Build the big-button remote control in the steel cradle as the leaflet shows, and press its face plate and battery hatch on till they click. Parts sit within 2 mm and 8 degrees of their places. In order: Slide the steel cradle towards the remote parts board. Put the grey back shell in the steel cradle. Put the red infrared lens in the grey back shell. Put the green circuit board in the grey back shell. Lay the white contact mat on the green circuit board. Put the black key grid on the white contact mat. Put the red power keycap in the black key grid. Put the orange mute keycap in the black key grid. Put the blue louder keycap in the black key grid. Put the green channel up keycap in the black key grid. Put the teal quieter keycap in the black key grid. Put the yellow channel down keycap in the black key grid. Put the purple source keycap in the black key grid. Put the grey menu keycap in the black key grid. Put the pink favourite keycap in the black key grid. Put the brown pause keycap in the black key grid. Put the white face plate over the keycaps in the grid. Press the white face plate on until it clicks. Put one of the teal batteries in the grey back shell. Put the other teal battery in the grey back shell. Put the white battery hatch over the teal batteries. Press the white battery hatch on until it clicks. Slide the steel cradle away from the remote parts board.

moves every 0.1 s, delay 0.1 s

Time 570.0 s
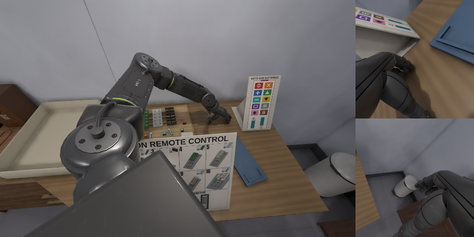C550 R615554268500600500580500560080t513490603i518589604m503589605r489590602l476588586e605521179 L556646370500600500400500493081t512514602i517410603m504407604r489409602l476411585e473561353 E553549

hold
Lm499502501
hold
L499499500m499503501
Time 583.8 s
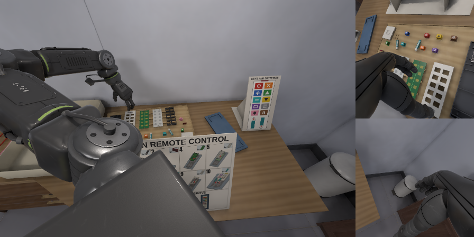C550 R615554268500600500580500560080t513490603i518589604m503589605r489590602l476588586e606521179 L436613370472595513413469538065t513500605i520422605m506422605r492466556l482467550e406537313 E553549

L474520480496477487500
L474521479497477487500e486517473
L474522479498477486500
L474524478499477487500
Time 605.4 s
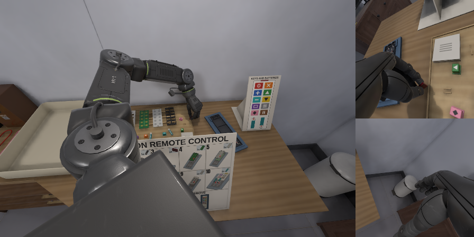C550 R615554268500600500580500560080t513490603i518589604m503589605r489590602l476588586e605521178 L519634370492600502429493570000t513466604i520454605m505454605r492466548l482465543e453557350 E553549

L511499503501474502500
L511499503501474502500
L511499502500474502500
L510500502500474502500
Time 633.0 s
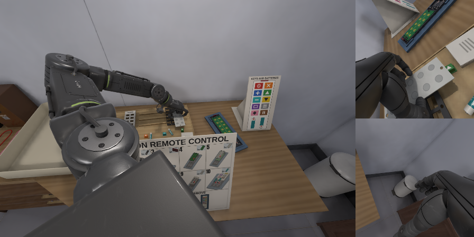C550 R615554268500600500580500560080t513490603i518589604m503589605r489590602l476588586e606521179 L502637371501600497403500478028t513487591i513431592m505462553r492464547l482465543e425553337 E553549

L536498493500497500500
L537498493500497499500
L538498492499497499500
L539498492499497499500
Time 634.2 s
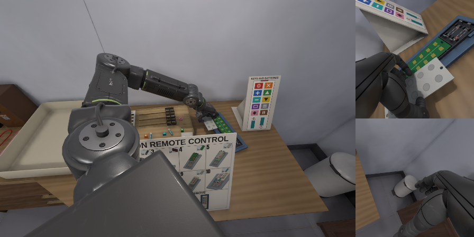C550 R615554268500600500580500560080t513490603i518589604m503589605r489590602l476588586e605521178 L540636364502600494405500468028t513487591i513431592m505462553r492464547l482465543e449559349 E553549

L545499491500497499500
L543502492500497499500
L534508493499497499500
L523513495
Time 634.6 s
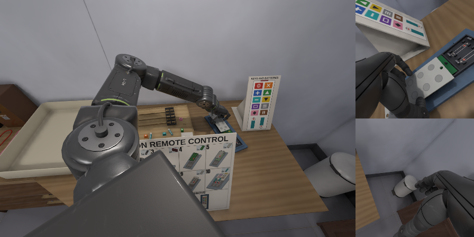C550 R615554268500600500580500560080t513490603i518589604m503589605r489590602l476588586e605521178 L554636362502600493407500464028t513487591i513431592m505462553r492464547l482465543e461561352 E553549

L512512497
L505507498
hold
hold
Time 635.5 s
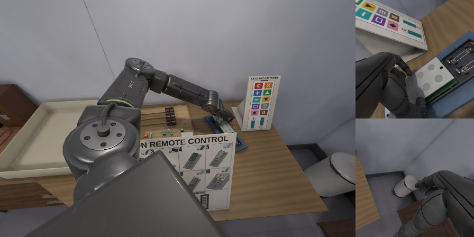C550 R615554268500600500580500560080t513490603i518589604m503589605r489590602l476588586e605521178 L558640361503600493407501463028t513487591i513431592m505462553r492464547l482465543e467564352 E553549

L499505499
L499506499
L499506499
L499506499
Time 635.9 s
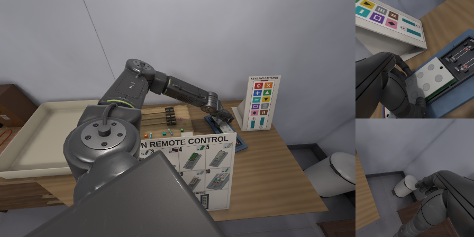C550 R615554268500600500580500560080t513490603i518589604m503589605r489590602l476588586e605521178 L558642361504600493407501463028t513487591i513431592m505462553r492464547l482465543e468565352 E553549

hold
hold
L500500499
hold
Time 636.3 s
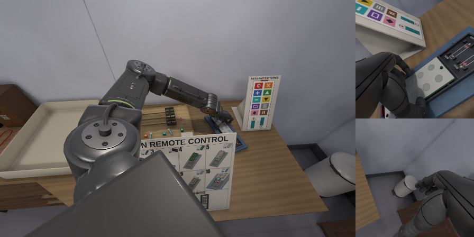C550 R615554268500600500580500560080t513490603i518589604m503589605r489590602l476588586e605521178 L558643361504600493407501462028t513487591i513431592m505462553r492464547l482465543e468565352 E553549

hold
Lt500497499i501505499
L500500499t501500500i500501500
L500498499t500501500i500499501
L499493499t499501500i500498502
L499485499501500501500t500501500
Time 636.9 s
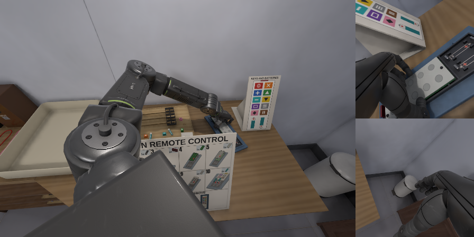C550 R615554268500600500580500560080t513490603i518589604m503589605r489590602l476588586e605521178 L558643361504600493407501462029t513488591i513432592m505462553r492464547l482465543e468566352 E553549

L499476499503500502500t500503501i500500499m500501504r500501503l500501503
L500471499505500503500m500500505
L500470498506500503500m500500505r500502504l501502503e499486502
L500476498505500503500m500500505r500501504l501501504
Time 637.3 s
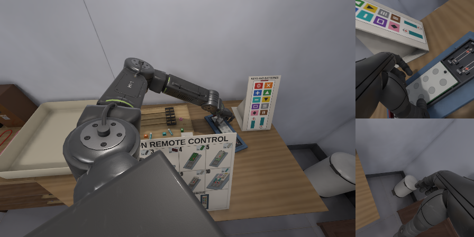C550 R615554268500600500580500560080t513490603i518589604m503589605r489590602l476588586e605521178 L558637361502600496407500462031t513491592i513431592m505463557r492465550l482466545e466562352 E553549

L500485498m500501504r500501504
Lr500500504
Lm500500502r500500502l500500501
Ll500500501
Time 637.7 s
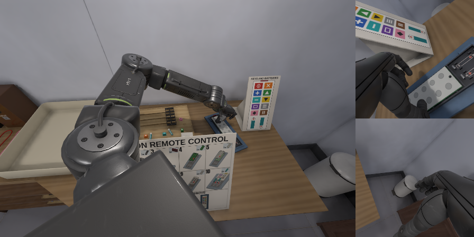C550 R615554268500600500580500560080t513490603i518589604m503589605r489590602l476588586e605521178 L558632361500600500407500462031t513491592i513431592m505464562r492466555l482467549e466560352 E553549

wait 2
Lt500501500i500498501
Lt500503505i500494507m499500509
Lt502510511i502487512m499492527
Lt501515511i503483510m499469540
Lt499515506i506488505m501449532
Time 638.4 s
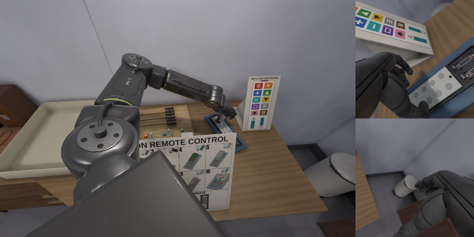C550 R615554268500600500580500560080t513490603i518589604m503589605r489590602l476588586e605521178 L558632361500600500407500463045t514497600i514420602m504461581r492466555l482467550e467560352 E553549

Lt499510501m501461516
Lt499504500i504499500m501476502
Lt500502500m500490499
Li501500500
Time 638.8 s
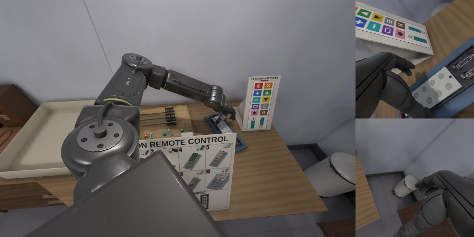C550 R615554268500600500580500560080t513490603i518589604m503589605r489590602l476588586e605521178 L558632361500600500407500463081t513510603i519411604m505417606r492466555l482467550e467560352 E553549

hold
L495498501t500495501i500505501m500507500
L488497504500501500500t499489501i500511501m500513500
L474497508500502500500t499487501i500513501m500513500
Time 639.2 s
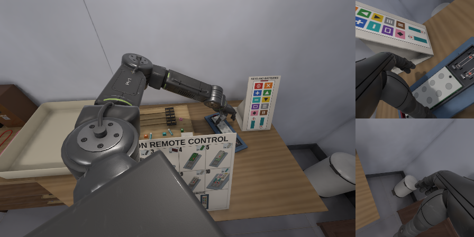C550 R615554268500600500580500560080t513490603i518589604m503589605r489590602l476588586e605521178 L558632361500600500407500463081t513510604i520412605m505412605r492466555l482467550e466560352 E553549

L459499513500504500500t500494500i500505500m500505500
L446501517500506500500t500496500i500504500m500503500
L437502520500506500500t500496500i500501500m500503500
L433502522500507500500t500491500i500504500m500505500r500500499l500500499
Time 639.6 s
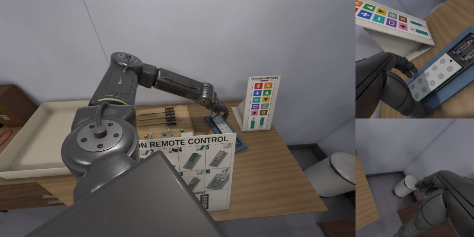C550 R615554268500600500580500560080t513490603i518589604m503589605r489590602l476588586e605521178 L548632365500600500406500466063t513498604i520423606m505424605r492466555l482467550e457559351 E553549

L431502523500507500500t500499500i500499500m500501500r500500501l500500501
L431502523500507500500i500501500
L431502523500507500500r500500501l500500501
L431502523500507500500
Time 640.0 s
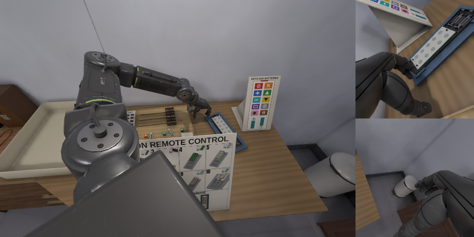C550 R615554268500600500580500560080t513490603i518589604m503589605r489590602l476588586e606521178 L528633372500600500404500473056t513494605i520425606m505427605r492466555l482467550e441556346 E553549

L431501523500507500500
L432501523500507500500
L435501522500507500500
L444504518500506500500
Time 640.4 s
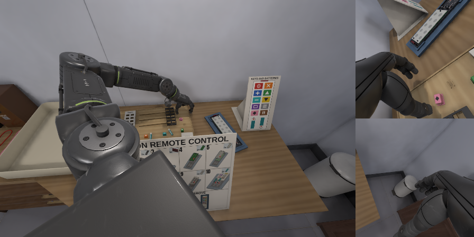C550 R615554268500600500580500560080t513490603i518589604m503589605r489590602l476588586e606521178 L506634379500600500402500480057t513496605i520425606m505426605r492466556l482467550e430554340 E553549

L458507513
L473508508501503500500
hold
hold
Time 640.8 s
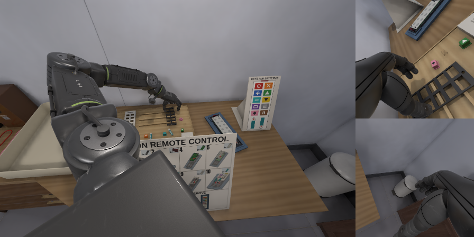C550 R615554268500600500580500560080t513490603i518589604m503589605r489590602l476588586e606521178 L492635385500600500401500485058t513496605i520426606m505426605r492466556l482467550e426553337 E553549

hold
hold
hold
L500507499
L500514499499500500500
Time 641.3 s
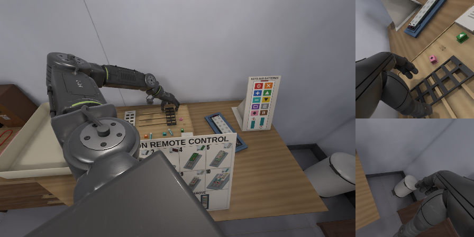C550 R615554268500600500580500560080t513490603i518589604m503589605r489590602l476588586e606521178 L490636385500600500401500486058t513496605i520426606m505426605r492466556l482467550e425553337 E553549

L500519499
L499518499
L500512499
Lt500497500i500502500m500503500
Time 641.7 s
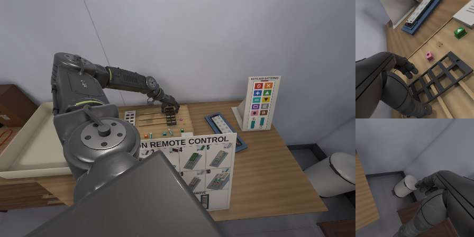C550 R615554268500600500580500560080t513490603i518589604m503589605r489590602l476588586e606521178 L490641385500600499401500486058t513496605i520426606m505426605r492466556l482467550e428554339 E553549

Lt500492500i500507500m500505500
L500500498t500490500i500510500
Lt500496500i500504500m500505500
Lt500501500i500499500m500505500
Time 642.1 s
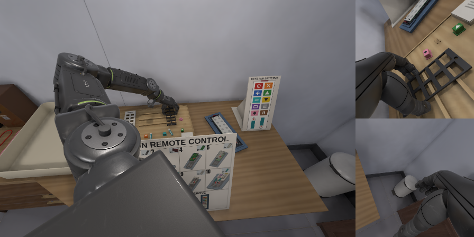C550 R615554268500600500580500560080t513490603i518589604m503589605r489590602l476588586e606521178 L490643385500600499401500486048t513491605i520431606m505430605r492466556l482467550e429554340 E553549

Lt500497500i500502500m500501500
Lt501490499i499505499m500502499r500500498l500500498
Lt501483498i499508499m500505499l501500498
Lm500506499r500500497
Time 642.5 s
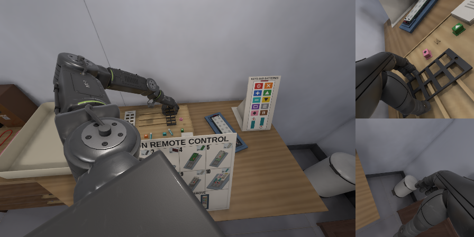C550 R615554268500600500580500560080t513490603i518589604m503589605r489590602l476588586e606521178 L490643385500600499401500486046t513490604i520432605m505431605r492466555l482467549e429554340 E553549

L500498499t501484498i500509499m500508499l501500498
L500490499r500500498
L502481499r500500498l500500498
L515473495501498500500t501484498r500500498l500500498
L530472491500497500500
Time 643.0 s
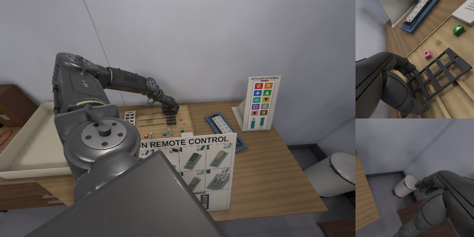C550 R615554268500600500580500560080t513490603i518589604m503589605r489590602l476588586e606521178 L490640385500600499401500486045t513490604i520432605m505432605r492466552l483467547e427553338 E553549

L549479486500495500500r500500498l500500498
L562488483500494500500
L570496481501493500500r500500498l500499498
L573499480501492499500
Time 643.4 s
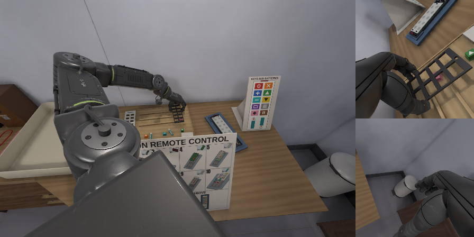C550 R615554268500600500580500560080t513490603i518589604m503589605r489590602l476588586e606522179 L502635382499600499402499482045t513490604i520432605m505432605r492466550l482467545e429554340 E553549

Re500501500 L573500479501492499500e542507522
L573499479501492499500r499499499l500499499
L573499480501492499500
L573499480501493499500
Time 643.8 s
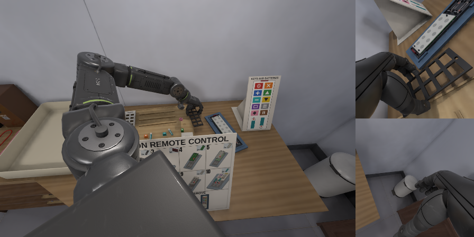C550 R615554268500600500580500560080t513490603i518589604m503589605r489590602l476588586e606521178 L524635376499600500404499474045t513490604i521432605m505432605r492466548l482466543e441556346 E553549

L571500480500493499500
L567501481500493499500r500499499l500499500
L553505484500494499500
L538508488
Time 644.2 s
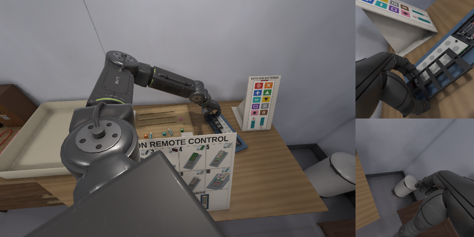C550 R615554268500600500580500560080t513490603i518589604m503589605r489590602l476588586e605521178 L549635370499600500406499466045t513490604i521432605m505432605r491465547l482465543e461559352 E553549

L522507493500497499500
L510505496
hold
hold
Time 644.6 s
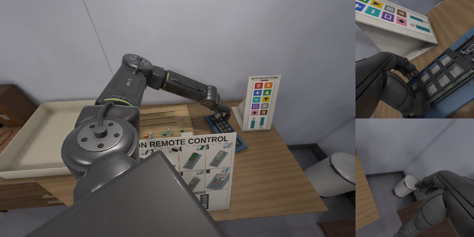C550 R615554268500600500580500560080t513490603i518589604m503589605r489590602l476588586e605521178 L556637367500600499407500463045t513490604i521432605m505432605r491465547l482465543e467561352 E553549

L499500499501500500500
hold
L499499499
hold
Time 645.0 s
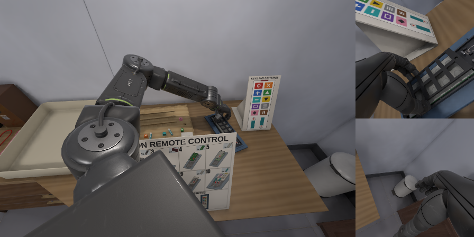C550 R615554268500600500580500560080t513490603i518589604m503589605r489590602l476588586e605521178 L556637367500600500407500463045t513490604i521432605m505432605r491465547l482465543e467561352 E553549

L500499499
L500502499
L500506499500500501500
L500508499
L499508499t501488499i499506500m500505499r500499500
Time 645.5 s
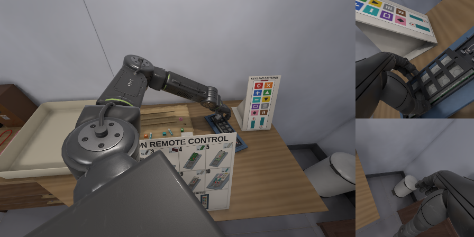C550 R615554268500600500580500560080t513490603i518589604m503589605r489590602l476588586e605521178 L556638367500600500407500463045t513490604i521432605m505432605r491465547l482465543e467562352 E553549

L499505499t500496500i500502500m500502500
L499503499t500501500i500499500m500499500r500501500
Lt500501500i500499500m500499500r500501500
Lt500502500i500498500m500498500
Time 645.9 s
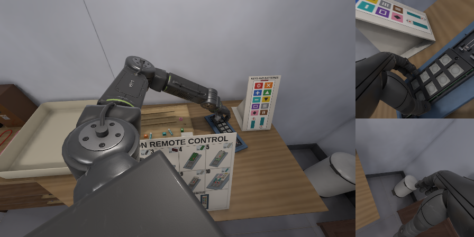C550 R615554268500600500580500560080t513490603i518589604m503589605r489590602l476588586e605521178 L556640367499600500407499463048t512491605i521431605m505431605r492465547l482465543e468563352 E553549

Lt500502500i500498500m500498500
Lt500504500i500495500m500495500r500500501l500501501
Li500496500m500496500r500501504l500501503
Ll500502504
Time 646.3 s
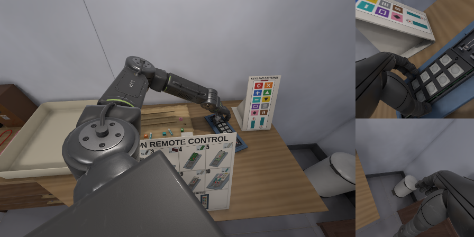C550 R615554268500600500580500560080t513490603i518589604m503589605r489590602l476588586e605521178 L556640367499600500407499463055t512494605i521427605m505427605r492465548l482465543e468563352 E553549

L500498499l500501502
L500492499r500499503l501502503
L499484499500500499500i499500500r500499503l501501503
L499476499
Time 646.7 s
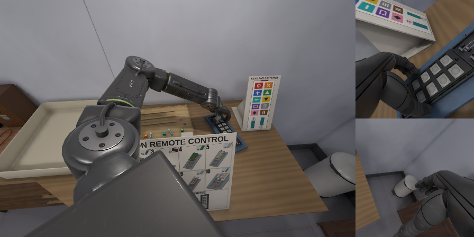C550 R615554268500600500580500560080t513490603i518589604m503589605r489590602l476588586e605521178 L556639367499600500407499463058t512496605i520426605m505426605r492466553l482468548e467562352 E553549

L499472499r500500502
L500478499l500500501
hold
L500494499r500501501
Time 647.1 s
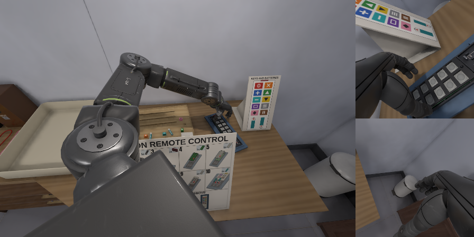C550 R615554268500600500580500560080t513490603i518589604m503589605r489590602l476588586e605521178 L556632367500600500407500463058t512496605i520426605m505426605r492466555l482467550e465560352 E553549

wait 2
L499499499
hold
Lt500501500i499498500m500505499
Lt500506500i497493500m499518492
Lt500511500i495488500m499534474
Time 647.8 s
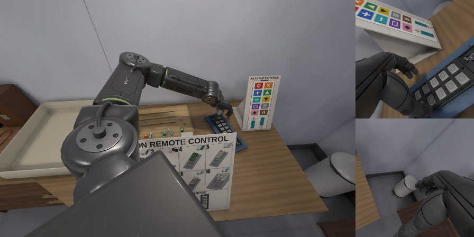C550 R615554268500600500580500560080t513490603i518589604m503589605r489590602l476588586e605521178 L556632367500600500407500463058t512496605i519425605m505426605r492466556l482468550e465559352 E553549

Lt500513499i494489499m500530465
Li496492498m501518467
Li498497499
hold
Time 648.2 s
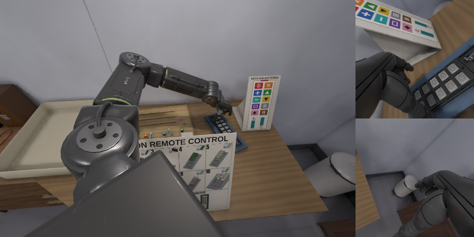C550 R615554268500600500580500560080t513490603i518589604m503589605r489590602l476588586e605521178 L556632367500600500407500463059t512509604i513412604m505462571r492466556l482468550e465559352 E553549

hold
Lm500500499
L498499498t500494501i499503501
L491498496t500488501i499508501
L481498493500501500500t500485501i500512501e485494499
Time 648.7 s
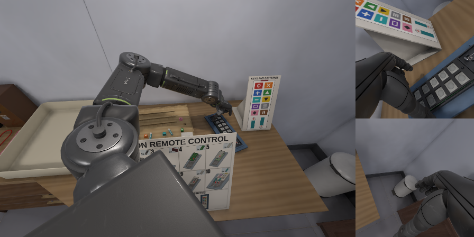C550 R615554268500600500580500560080t513490603i518589604m503589605r489590602l476588586e605521178 L556632367500600500407500463059t512509604i513412604m505463563r492466556l482468550e465559352 E553549

L465499488500502500500t500488500i500512500
L450500483500504500500t500489500i500512500
L438501479500505500500t500487500i500512500
L432501476500505500500t500487500i500513500
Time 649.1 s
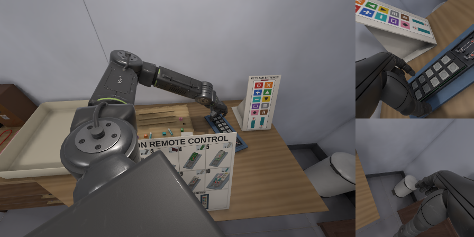C550 R615553268500600500580500560080t513490603i518589604m503589605r489590602l476588586e605521178 L548631365500600500407500464035t512493605i512427605m505463563r492466556l482468550e457557351 E553549

L429502476499505500500t500497500i500506500
L428502475499505500500t501497499i501505499m500500499r500500499
L428502475499506501500t500501500i500502500m500501500r500499500
L428503474499506501500t500497500i500504500
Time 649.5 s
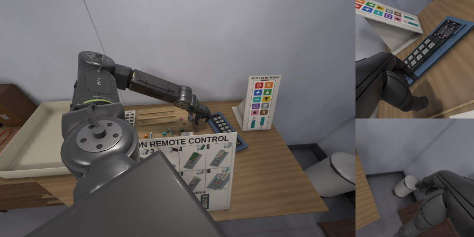C550 R615553268500600500580500560080t513490603i518589604m503589605r489590602l476588586e605521178 L527632358501600501405501469021t513484605i513438605m505463562r492467555l482468550e437555345 E553549

L428503474500506501500t500498500i500501500
L428503474500505500500t501491499i501508499m500500498r500500499l500499499
L428502475500505500500t500499500i500501500m500499500r500501500l500499500
L428502475499505500500t500495499i500505499m500499499r500500499e464469456
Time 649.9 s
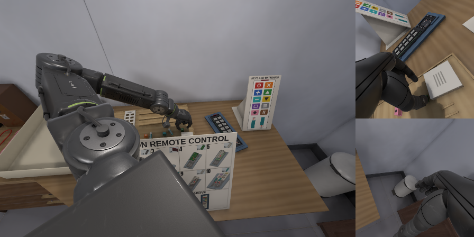C550 R615553268500600500580500560080t513490603i518589604m503589605r489590602l476588586e606521179 L505633351500600501403500475015t513480604i513441605m505464562r492466555l482467550e420551332 E553549

L428502475499506501500t499502501i499498501m500500501r500500501l500500501e470463458
L428502476500505501500t499502500m500500501e471469453
L429502478500505501500e468484443
L434502479500504500500i500499500e467503434
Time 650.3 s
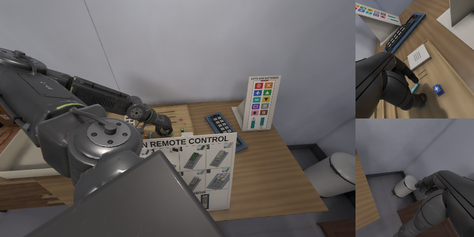C550 R615554268500600500580500560080t513490603i518589604m503589605r489590602l476588586e606521179 L483634343500600500402500481013t513479604i513442605m505464562r492466555l482467550e409541319 E553549

L448505482500504500500
L464509485
L480508490
L490506495499501500500
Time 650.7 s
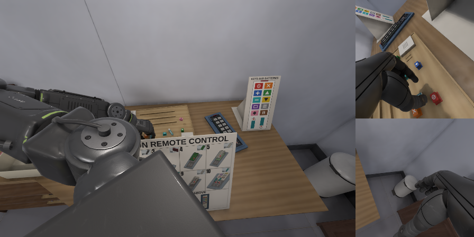C549 R615554268500600500580500560080t513490603i518589604m503589605r489590602l476588586e606521179 L466636338500600501401500485015t512480604i513441605m505463562r492466556l482467550e400543301 E553549

L496502498
hold
hold
hold
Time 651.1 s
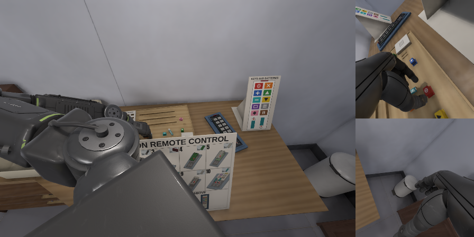C550 R615554268500600500580500560080t513490603i518589604m503589605r489590602l476588586e606521179 L463637337500600500401500486015t512480604i513441605m505463562r492466556l482467550e399544299 E553549

L499506499
L499512498
L499517498
L499516498
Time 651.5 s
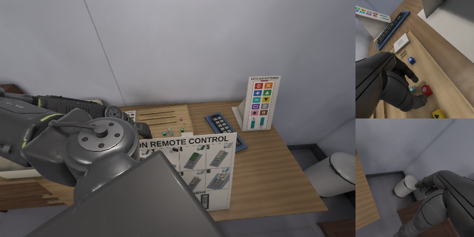C550 R615554268500600500580500560080t513490603i518589604m503589605r489590602l476588586e606521179 L463639337500600500401500486015t512480604i513441605m505463562r492466556l482467550e399545299 E553549

hold
L500505499501499500500t500498500i500503500
Lt500496500i500505500
L500501499t500496500i500505500
